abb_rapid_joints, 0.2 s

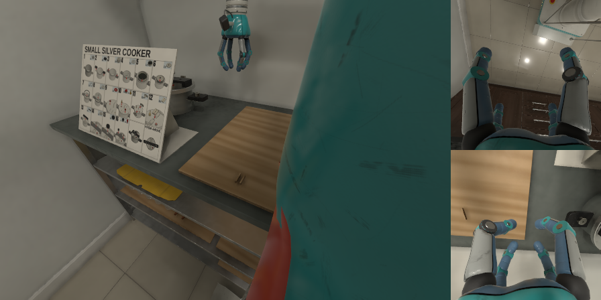R joints 16 88 -11 93 89 -94 46, 376 -579 210, 0 0 -100, 79 -61 0, 44, tips 0 -29 123, 29 0 123, 0 28 123, -29 0 123. L joints 60 80 -71 138 -100 78 -48, 303 298 146, 0 0 -100, -50 -87 0, 126, tips 0 73 123, 73 0 123, 0 -73 123, -73 0 123. Torso joints 511. Base. Head -60 38. Camera 120 -75 297, 39 -68 -62, -87 -50 0
T_ROB_R: MoveAbsJ [16.5,88.2,-11.3,92.9,89.0,-94.0,46.0], vmax, fine, tool0;
T_ROB_R: g_MoveTo 43.9;
T_ROB_R: Set_thumb [0.0,-28.9,122.8];
T_ROB_R: Set_index [28.5,0.0,123.1];
T_ROB_R: Set_middle [0.0,28.4,122.8];
T_ROB_R: Set_ring [-28.7,0.0,123.1];
T_ROB_L: MoveAbsJ [60.3,80.5,-70.8,138.4,-99.7,78.1,-47.8], vmax, fine, tool0;
T_ROB_L: g_MoveTo 126.1;
T_ROB_L: Set_thumb [0.0,72.7,123.1];
T_ROB_L: Set_index [72.8,0.0,123.1];
T_ROB_L: Set_middle [0.0,-72.8,123.1];
T_ROB_L: Set_ring [-72.8,0.0,123.1];
Set_torso [510.5];
Set_base [0.0,0.0,0.0];
Set_head [-59.9,38.0];

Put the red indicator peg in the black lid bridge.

T_ROB_R: MoveAbsJ [16.3,88.3,-11.1,93.0,89.1,-93.9,46.0], vmax, fine, tool0;
T_ROB_R: Set_thumb [0.0,-28.6,122.7];
T_ROB_R: Set_index [28.6,0.0,123.0];
T_ROB_R: Set_middle [0.0,28.2,122.9];
T_ROB_R: Set_ring [-28.8,0.0,123.1];
T_ROB_L: MoveAbsJ [60.3,80.6,-70.8,138.6,-99.7,78.1,-47.7], vmax, fine, tool0;
Set_base [-63.7,-0.6,0.4];
Set_head [-59.8,38.0];
